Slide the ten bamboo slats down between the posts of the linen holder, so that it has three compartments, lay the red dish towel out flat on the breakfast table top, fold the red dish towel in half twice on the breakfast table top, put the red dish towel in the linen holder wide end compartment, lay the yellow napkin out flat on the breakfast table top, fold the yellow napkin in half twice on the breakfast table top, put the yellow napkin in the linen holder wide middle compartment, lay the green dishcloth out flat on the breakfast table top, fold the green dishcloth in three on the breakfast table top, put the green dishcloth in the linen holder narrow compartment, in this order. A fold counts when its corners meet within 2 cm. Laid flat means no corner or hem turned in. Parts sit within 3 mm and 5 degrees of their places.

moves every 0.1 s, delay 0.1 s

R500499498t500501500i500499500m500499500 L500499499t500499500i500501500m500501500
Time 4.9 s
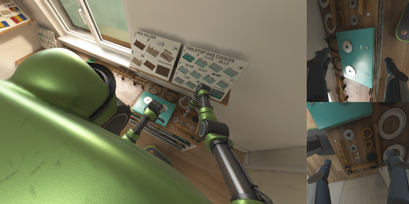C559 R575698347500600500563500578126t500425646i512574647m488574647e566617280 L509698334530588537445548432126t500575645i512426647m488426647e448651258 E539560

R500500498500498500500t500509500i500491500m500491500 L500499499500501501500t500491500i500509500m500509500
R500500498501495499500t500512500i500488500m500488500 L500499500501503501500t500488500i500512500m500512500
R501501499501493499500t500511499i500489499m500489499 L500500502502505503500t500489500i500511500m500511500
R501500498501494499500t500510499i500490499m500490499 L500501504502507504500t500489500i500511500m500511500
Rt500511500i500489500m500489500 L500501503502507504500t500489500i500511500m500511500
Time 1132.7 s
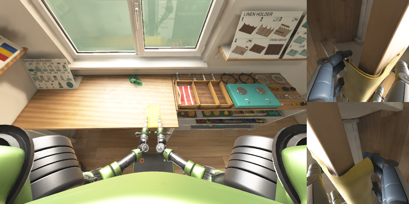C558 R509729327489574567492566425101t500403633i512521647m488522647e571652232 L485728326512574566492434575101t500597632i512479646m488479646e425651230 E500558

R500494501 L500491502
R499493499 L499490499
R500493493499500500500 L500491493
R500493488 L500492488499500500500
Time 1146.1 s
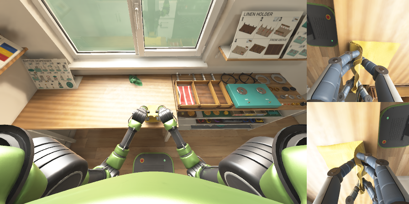C558 R510696338486599506499506400000t500496646i512506647m488505648e556654241 L485696338514599506499494600000t500504646i512496648m488494647e441654240 E500558

R500500529485498500500 L499500529484502500500
R501503527486498500500 L499502528486502500500
R501507526487498500500 L499506527487502500500
R501510525488498500500 L499509526488502500500
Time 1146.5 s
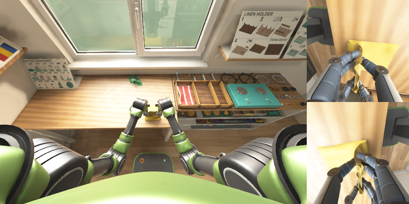C558 R509697347486598488501488401000t500496646i512505647m488505648e549654257 L485697347514598488502512599000t500504646i512496648m488494647e447654256 E500558

R501511524488498500500 L499511524488502500500
R501511522489498500500 L498512523489502500500
R501511520491499500500 L499511521491501500500
R501510519492499500500 L500511519492501500500
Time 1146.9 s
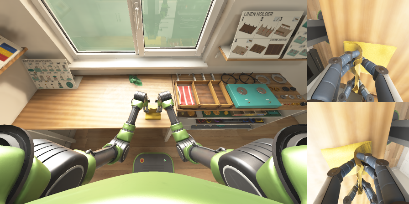C558 R510700355486596475503475403000t500495646i512505647m488505648e545651270 L485700354514596474504525597000t500504646i512496648m488494647e451651269 E500558

R501510517493499500500 L500510517493501501500
R501509515494499500500 L500509515494501501500
R501508512495500500500 L500507512495500500500
R501506509496500500500 L500506509496500500500
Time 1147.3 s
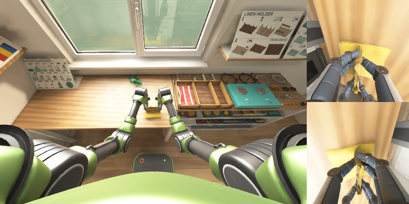C558 R510703360487593466505466406000t500495646i512505647m488505648e543647280 L485703360513593466505534594000t500504646i512496648m488494647e453647279 E500558

hold
hold
hold
hold
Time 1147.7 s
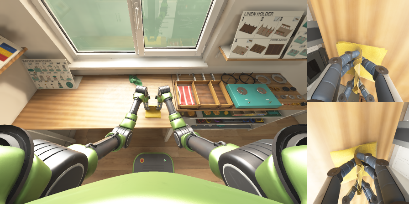C558 R510705363487592462505463407000t500495646i512505647m488505648e542645284 L485705362513592462505537593000t500504646i512496648m488494647e454645283 E500558

hold
hold
hold
hold
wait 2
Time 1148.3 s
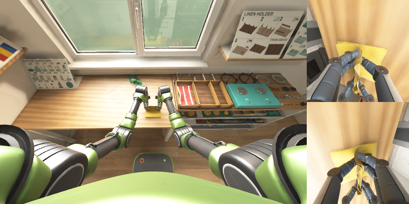C558 R510705363487592462505463407000t500495646i512505647m488505648e542645284 L485705363513592462505537593000t500504646i512496648m488494647e454645284 E500558

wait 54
R501501501 L499501501
R501502503 L499502504
R501504506 L499503506
R500505507 L499504507
R500504507 L499504507
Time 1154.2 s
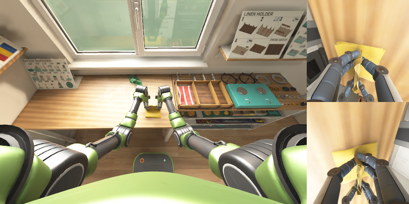C558 R510706364487592462505463407000t500495646i512505647m488505648e542645285 L485706364513592462505537593000t500504646i512496648m488494647e454645285 E500558

R500503507 L499504507
L500503505
hold
hold
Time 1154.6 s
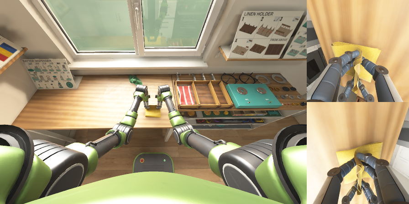C558 R510707366487592462505463407000t500495646i512505647m488505648e542643287 L485707366513592462505538593000t500504646i512496648m488494647e455643287 E500558

L499500499
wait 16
R501499500502500500500t500529480i500478488m500474485 L500499499502500500500t500471481i500525486m500522488
R501499500504500500500t500513490i500492494m500490492 L500498500504500500500t500487490i500509493m500508494
R501498501508501500500t500488498i500512500m500513499 L500498501508499500500t500512498i500487499m500488499
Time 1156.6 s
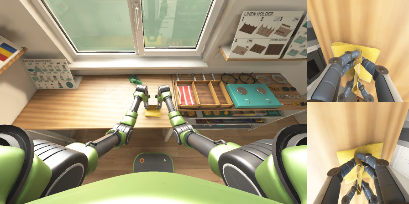C558 R510707366487592463505463407000t500495646i512505647m488505648e542643287 L485707366513592463505537593000t500504646i512496648m488494647e455643287 E500558

R500498501511502500500t500477499i500517500m500520499 L500498502511498500500t500523499i500479499m500484499
R500497502513502500500t500474501i500524501m500524500 L499498502513498500500t500526501i500475500m500477501
R500497503514502500500t500484501i500516501m500515500 L500498503514498500500t500517501i500484500m500484501
R501498504514502500500t500495500i500508500m500507500 L499498504514498500500t500506500i500493500m500492501
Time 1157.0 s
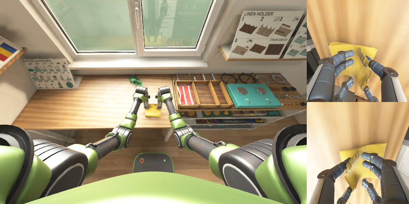C558 R510706367486595472503473404028t500476645i512520646m488522647e543646283 L485707367513595472504528596028t500524645i512478646m488480646e454646282 E500558

R502498505514502500500i500502500m500501500 L499499505513498500500i500499500
R501498505511502500500 L499499505511498500500t500499500
R501498504509501500500 L499499504509499500500
hold
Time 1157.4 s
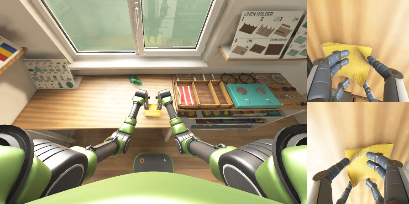C558 R510706369486598485502485401040t500471645i512528646m488528646e544648277 L484706369514598485502515599041t500530645i512472646m488472647e453648277 E500558

hold
hold
hold
R500498503501500500500 L500498503502500500500
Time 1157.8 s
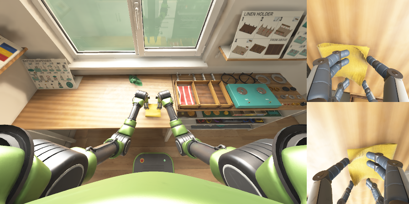C558 R510706371486599491501491400040t500471645i512528646m488528646e544649275 L484706371514599491502509600040t500529645i512472646m488472647e452649275 E500558

R500497507503501499500 L500497506503499500500
R500497513505501499500 L500496511505499501500
R500497516507501499500 L500496514506499501500
R500497516507501499500 L500496515507499501500
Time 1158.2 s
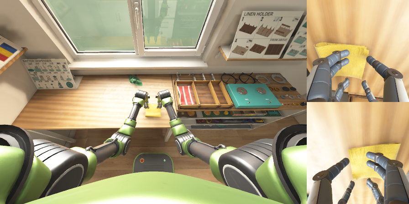C558 R510705373486599494500494400040t500471645i512528646m488528646e544649276 L484706373513599494501506600040t500529645i512472646m488472647e452649275 E500558

R500498514508501499500 L500497514508499501500
R500499511508501498500 L500499511508499501500
R499502508508501498500 L500502508508499502500
R500507505508501498500 L500506505508499502500
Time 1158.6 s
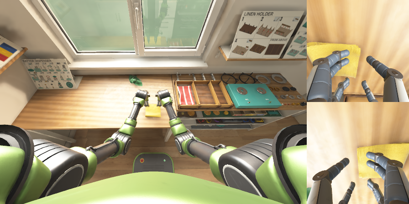C558 R510705378488599503499503400040t500471645i512528646m488528646e544648276 L484705378512599502500498600040t500529645i512472646m488472647e453649276 E500558

R500511503508501498500 L500510504508499502500
R500513502508501498500 L501512502509499502500
R500511501508501498500 L501512502508499502500
R500507500506500498500 L501508500506500502500
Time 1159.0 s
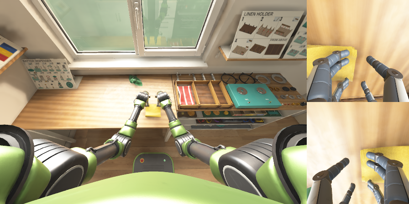C558 R510708380490599511498511401040t500471645i512528646m488528646e544649275 L484708379510599511499489599040t500529645i512472646m488472647e453649274 E500558

R500504499504500499500 L501504500504500501500
L500501499
hold
hold
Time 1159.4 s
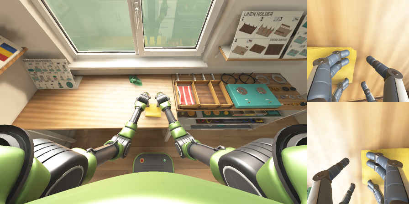C558 R510710380491598515498515401040t500471645i512528646m488528646e544650273 L484710380509598515499485599040t500529645i512472646m488472647e452650272 E500558

hold
Li500500501
R500497499 L500499499
R500490499498500501500 L500491499498500499500
R500482499497499502500 L500483498497501498500
R500475499496499503500 L500475497496501497500
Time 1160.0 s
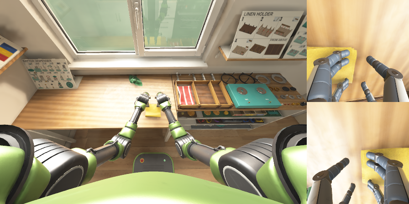C558 R510709380491599514498514401040t500471645i512528646m488528646e544650273 L484709380509599514499486599040t500529645i512472647m488472647e452650272 E500558

R501472498495499503500 L500473496495501497500
R501473495495500503500 L500474493495500497500
R502476491495500502500 L500475491495500498500
R501479486495500502500 L500479486495500499500
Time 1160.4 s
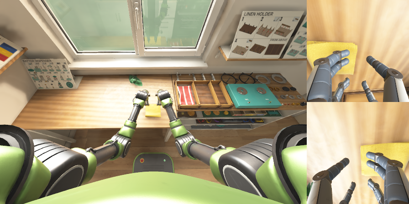C558 R511701379488599509499509400040t500471645i512528646m488528646e544649274 L484701378512599509499491600040t500529645i512472647m488472647e452650273 E500558

R501481482496499501500 L499481483495501499500
R499484481496499501500 L499485482496501499500
R498488483 L499488484497501499500
R498492488 L500492489
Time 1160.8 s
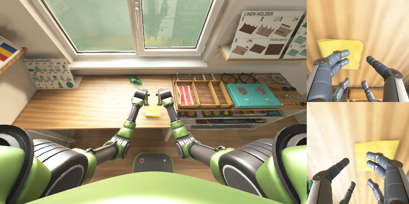C558 R511695374486599505499505400040t500471645i512528646m488528646e545650272 L484695374513599505499495600040t500529645i512472647m488472647e452650271 E500558

hold
R500498497499500500500
hold
hold
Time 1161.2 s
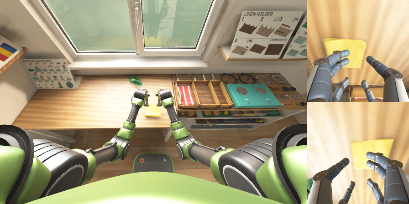C558 R510694372486599504499504400040t500471645i512528646m488528646e545651271 L484694372514599503500497600040t500529645i512472647m488472647e451651270 E500558

hold
R500502493502500500500 L501502493502500500500
R499506487504500500500 L501506486503499500500
R498510476506501499500 L501511477506499501500
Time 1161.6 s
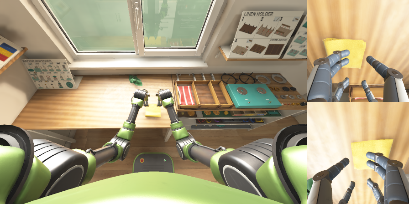C558 R510694371486599504499504400040t500471645i512528646m488528646e545651270 L484694371514599504500496600040t500529645i512472647m488472647e451651270 E500558

R498513470508501499500 L501513471508499501500
R498515467510501499500 L501515468510499501500
R498516469511501499500 L501515470511499500500
R498516475511502499500 L501515475511498500500
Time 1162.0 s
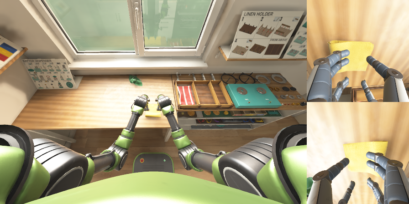C558 R510698363487598513498513401040t500471645i512528646m488528646e548653260 L485699363513598513499488599040t500529645i512472647m488472647e449653259 E500558

R499515480510502499500 L501515481510499500500
R499515486507501500500 L501515487507499501500
R500514491505500500500 L500514492
R499513495 L500513495502500500500
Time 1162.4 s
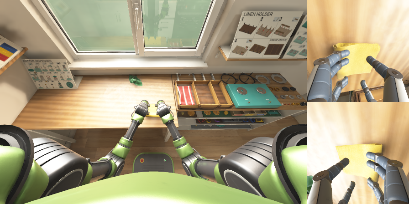C558 R509703358488597523497523403040t500471645i512528646m488528646e552654250 L485703358512597523497478597040t500529645i512472647m488472647e445654249 E500558

R500512496 L499513497501500500500
R500510496 L500510498
R500507497 L500507498
R500504497 L501504496
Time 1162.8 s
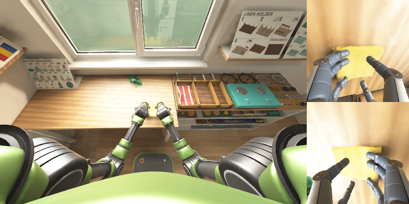C558 R509707356488596524497524403040t500471645i512528646m488528646e553654248 L485707357512596524497477597040t500529645i512472647m488472647e444654247 E500558

R500502497 L501503495
R500501496 L500501494
R500500496 L500500493
L500500493
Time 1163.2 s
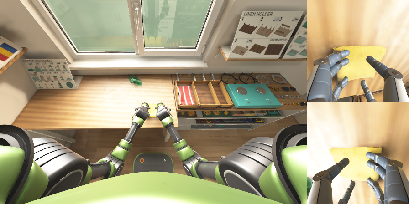C558 R509708356488596524497524403040t500471645i512528646m488528646e553654247 L485708356512596524497476597040t500529645i512472647m488472647e444654246 E500558

R500499497 L501500493
hold
hold
hold
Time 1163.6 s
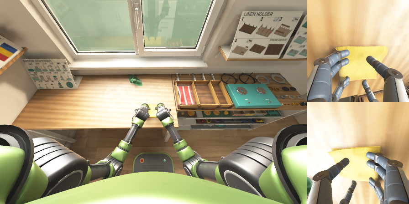C558 R509708355488596524497524403040t500471645i512528646m488528646e553654247 L485709354512596524497476597040t500529645i512472647m488472647e443654245 E500558

hold
hold
hold
R500499498
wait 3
R500495500498500500500 L500494499498500500500
R500491500496500500500 L500490500497500500500
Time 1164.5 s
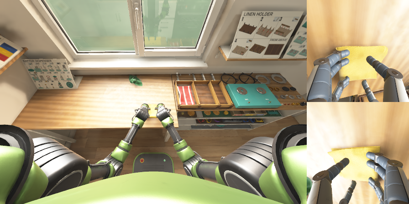C558 R509708355488596524497524403040t500471645i512528646m488528646e553654246 L485708354512596524497477597040t500529645i512472647m488472647e443654245 E500558

R500487501494500500500 L500485500495500500500
R500486501494499500500 L500486500494501500500
R500489500 L500489500
R500493499 L500493500
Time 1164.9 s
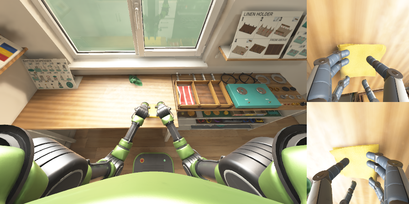C558 R509704355488597519497519402040t500471645i512528646m488528646e552654248 L485705354512598518498482598040t500529645i512472647m488472647e444654247 E500558

hold
hold
hold
hold
R499499504497500500500t500491500i500509500m500509500 L500499504497500500500t500508500i500492500m500492500
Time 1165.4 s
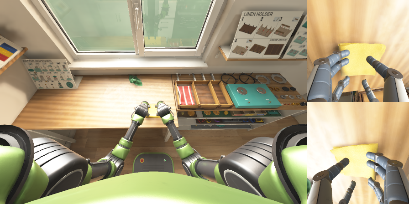C558 R509703355488598518498517402040t500471645i512528646m488528646e552654249 L485703354512598517498483599040t500529645i512472647m488472647e445654248 E500558

R499498509493500500500t500490500i500510500m500510500 L501497509494501500500t500510500i500490500m500490500
R499497513491499500500 L502496515491501500500
R499496515490499500500 L503496517490501500500
R499496515490499500500 L502496518489501500500
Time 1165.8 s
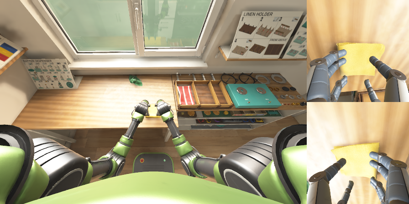C558 R509703357488599512498512401057t500462645i512536646m488536647e550654254 L485703356512598512499488599057t500538645i512464647m488463647e446654252 E500558

R499495514490499500500 L502495516490501500500
R500495509493499500500 L501496511493501500500
L501497505
hold
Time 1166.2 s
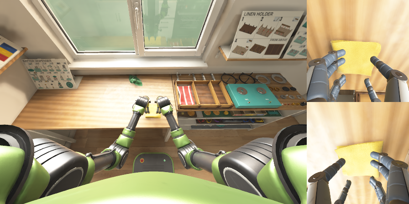C558 R509702361488599502499502400060t500461645i512538646m488538646e547653262 L486702361512599501500499600060t500539645i512462647m488462647e450653262 E500558

R500499499499500500500
hold
hold
hold
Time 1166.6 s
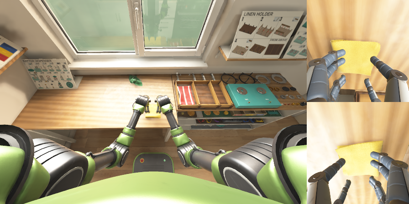C558 R509701361488599500499500400060t500461645i512538646m488538646e547652263 L486702362512599500500500600060t500539645i512462647m488462647e450652263 E500558

R501505501 L500504501
R501510503 L499509502500500501500
R501514505 L499513503
R501515506500500499500 L499514504
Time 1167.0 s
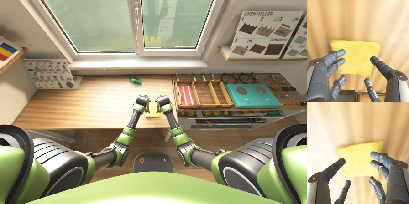C558 R509703362488599500499500400060t500461645i512538646m488538646e547652264 L486703362512599500500500600060t500539645i512462647m488462647e450652263 E500558

R501515506 L499515504
R501515504 L499515504500500501500
R501515503501500499500 L499516504
R501515502 L499515503
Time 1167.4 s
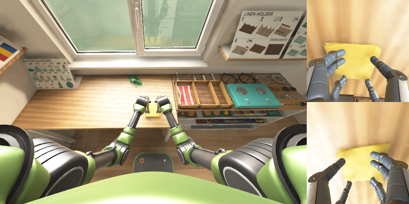C558 R509708364489599500499500400060t500461645i512538646m488538646e546652265 L486708363511599500500500600060t500539645i512462647m488462647e450652264 E500558

R501511501 L499510502
hold
Li500501500
hold
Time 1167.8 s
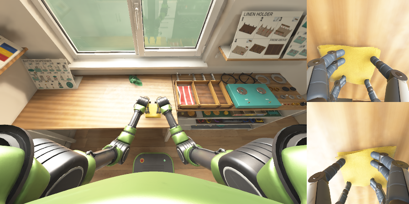C558 R509711365489599500500500400060t500461645i512538646m488538646e546652266 L486711365511599500500500600060t500539645i512461647m488462647e451652266 E500558

Ri500500501
hold
R501503497 L499503497i500502500
R501503494 L499504493
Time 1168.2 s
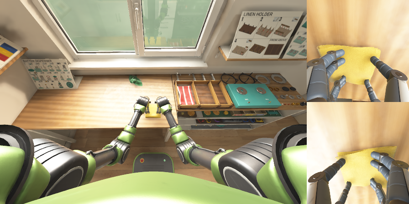C558 R509711365489599500499500400060t500461645i512539646m488538646e546652267 L486711365511599499500501600061t500539645i512461646m488462647e451652267 E500558

R501503488 L499503488i500503501
R501502482t500500501i500500501 L499503482
R501502476 L499503476
R501502472i500503501 L499503473i500496501
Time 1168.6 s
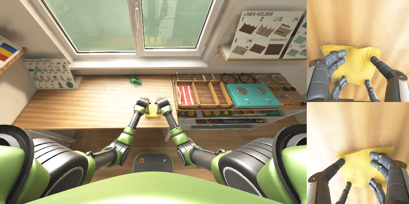C558 R510711362489599500499500400059t500460646i512535646m488538646e546652264 L485711362511599500500500600057t500539645i512467646m488462647e450652264 E500558

R500503471i500504501 L500502472i500493502
R501503471i500505501 L500502472i500492502
R501503471 L500502472i500491502
R501503471i500506501 L500502472i500491501
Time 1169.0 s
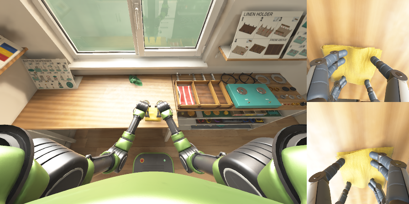C558 R510711354489599501499501400059t500460646i512535646m488538646e549654257 L486711354510599500500500600058t500539645i512467646m488462647e448654257 E500558

R500503471t500502499 L499502472i500491501
R499502471i500506501 L498502471i500491501
R499502472i500507501 L498502472i500492501
R499502472 L499503472i500493501
